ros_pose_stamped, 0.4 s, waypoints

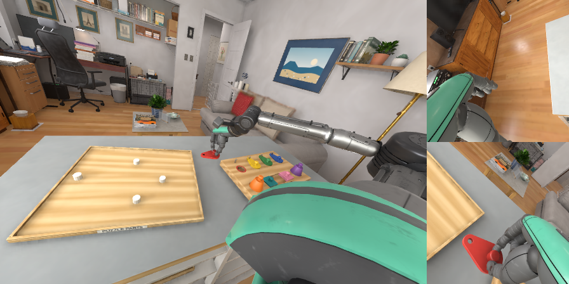R 410 -526 104, 1 0 -100, 91 -42 1, 6, tips 15 31 124, 16 60 125, 7 45 63, -10 43 56, -22 42 51. L 447 220 385, 0 0 -100, -100 0 0, 96, tips 15 12 123, 21 -106 124, 4 -106 125, -13 -107 122, -28 -104 102. Base. Head -55 20. Camera 179 -76 414, 43 -77 -47, -79 -57 21
right_pose: {position: {x: 0.4097, y: -0.5264, z: 0.1035}, orientation: {x: 0.844, y: 0.537, z: 0.006, w: 0.003}}
right_gripper: {position: 0.0059}
right_thumb: {thumb_x: 0.0148, thumb_y: 0.0312, thumb_z: 0.1239}
right_index: {index_x: 0.0156, index_y: 0.0595, index_z: 0.1251}
right_middle: {middle_x: 0.0067, middle_y: 0.0447, middle_z: 0.0629}
right_ring: {ring_x: -0.0101, ring_y: 0.0432, ring_z: 0.0556}
right_little: {little_x: -0.0219, little_y: 0.0417, little_z: 0.0511}
left_pose: {position: {x: 0.4473, y: 0.2202, z: 0.3849}, orientation: {x: 0.707, y: -0.707, z: -0.001, w: 0.001}}
left_gripper: {position: 0.0960}
left_thumb: {thumb_x: 0.0151, thumb_y: 0.0120, thumb_z: 0.1231}
left_index: {index_x: 0.0211, index_y: -0.1057, index_z: 0.1242}
left_middle: {middle_x: 0.0040, middle_y: -0.1062, middle_z: 0.1253}
left_ring: {ring_x: -0.0125, ring_y: -0.1069, ring_z: 0.1215}
left_little: {little_x: -0.0281, little_y: -0.1044, little_z: 0.1022}
base: {forward: 0.0000, left: 0.0000, turn_left: 0.000}
head: {pan: -0.964, tilt: 0.354}

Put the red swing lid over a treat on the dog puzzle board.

right_pose: {position: {x: 0.3697, y: -0.5719, z: 0.1016}, orientation: {x: 0.977, y: 0.215, z: 0.003, w: 0.004}}
right_gripper: {position: 0.0000}
right_thumb: {thumb_x: 0.0162, thumb_y: 0.0407, thumb_z: 0.1212}
right_index: {index_x: 0.0170, index_y: 0.0505, index_z: 0.1221}
right_middle: {middle_x: 0.0067, middle_y: 0.0448, middle_z: 0.0635}
right_ring: {ring_x: -0.0104, ring_y: 0.0427, ring_z: 0.0557}
right_little: {little_x: -0.0214, little_y: 0.0413, little_z: 0.0517}
left_pose: {position: {x: 0.4473, y: 0.2200, z: 0.3853}, orientation: {x: 0.707, y: -0.707, z: -0.001, w: 0.001}}
base: {forward: -0.0001, left: 0.0000, turn_left: 0.000}
